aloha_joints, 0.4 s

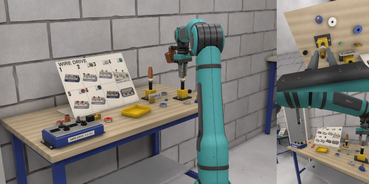R joints 24 12 86 0 82 -41, 715 -298 141, 0 0 -100, -29 96 0, 26. Camera -772 704 517, 87 -42 -26, -44 -90 -3
[0.426, 0.204, 1.494, -0.003, 1.437, -0.723, 0.24]

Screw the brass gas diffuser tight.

[0.427, 0.205, 1.492, -0.001, 1.438, -1.745, 0.24]
